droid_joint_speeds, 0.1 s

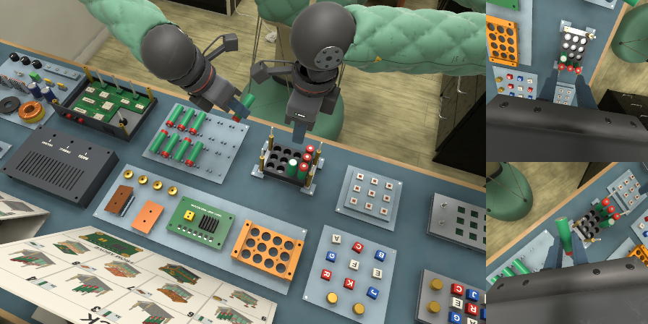R joints 110 33 -105 102 -44 66 -98, 704 32 130, -30 47 -83, 47 83 30, 17. L joints 105 44 -88 106 103 -98 153, 737 171 173, 0 0 -100, -100 0 0, 32. Torso joints 457. Base. Camera 1134 222 698, -47 -21 -86, -38 93 -1

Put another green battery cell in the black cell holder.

[-0.22, 0.10, 0.16, -0.04, 0.37, -0.23, 0.19, 1.00, 0.03, -0.01, 0.03, -0.01, 0.04, -0.05, 0.02, 0.71, 0.000, 0.000, 0.000, 0.00]
